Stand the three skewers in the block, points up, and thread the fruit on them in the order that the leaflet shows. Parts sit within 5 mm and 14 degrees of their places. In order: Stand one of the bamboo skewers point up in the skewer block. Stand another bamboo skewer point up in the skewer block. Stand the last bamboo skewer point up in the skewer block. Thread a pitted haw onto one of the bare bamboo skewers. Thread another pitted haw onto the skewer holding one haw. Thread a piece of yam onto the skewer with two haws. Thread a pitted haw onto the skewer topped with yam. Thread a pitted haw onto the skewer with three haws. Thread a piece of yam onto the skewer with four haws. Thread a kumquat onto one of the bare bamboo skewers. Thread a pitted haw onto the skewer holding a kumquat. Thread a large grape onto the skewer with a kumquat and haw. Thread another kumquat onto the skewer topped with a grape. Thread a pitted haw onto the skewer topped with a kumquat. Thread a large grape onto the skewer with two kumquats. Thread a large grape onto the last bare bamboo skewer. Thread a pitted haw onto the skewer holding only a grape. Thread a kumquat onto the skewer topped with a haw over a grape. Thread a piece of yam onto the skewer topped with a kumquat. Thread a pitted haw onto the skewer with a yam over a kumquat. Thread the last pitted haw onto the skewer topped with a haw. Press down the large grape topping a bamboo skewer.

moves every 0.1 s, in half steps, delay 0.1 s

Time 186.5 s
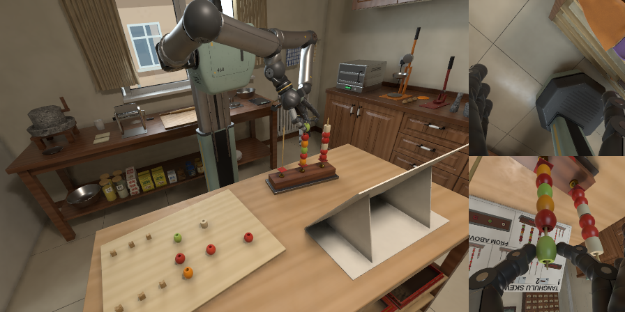C530 R559586438544584468558501581020t500479645i523587641m500518646r477587640e478494416 L595656552510599487454493411126t500576645i523426647m500426647r477426647e605521601

R497510502
R496502505t500504499m500496499
R495498504t500501500m500499500
Rt500499500m500501500
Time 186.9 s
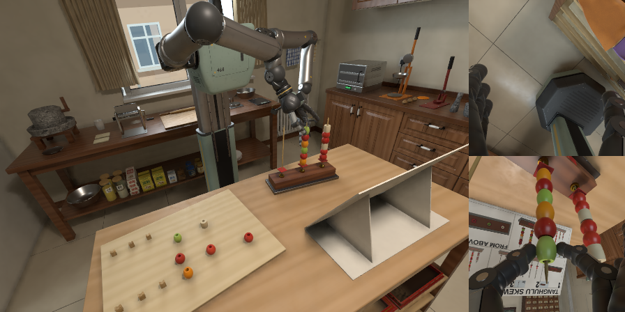C530 R559587439544584468558501581021t500479645i523587641m500518647r477587640e478495416 L595656552510599487454493411126t500576645i523426647m500426647r477426647e605521601

hold
Rt500499500m500501500
Rt500499500
Rt500497500m500503500
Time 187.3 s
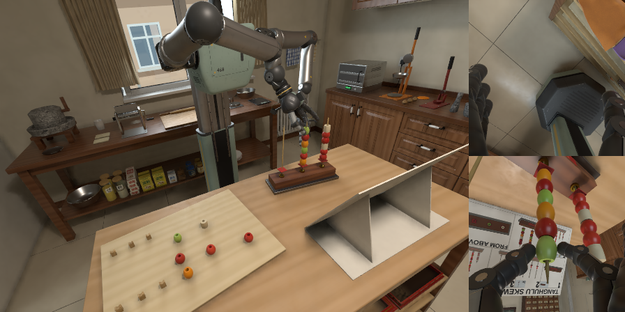C530 R559587439544584468558501581024t500478645i523587641m500520647r477587640e478495416 L595656552510599487454493411126t500576645i523426647m500426647r477426647e605521601

Rt500493500i500505497m500507500r500505497
Ri500510493r500510493
Ri500511492r500511492
Ri500510492r500510493
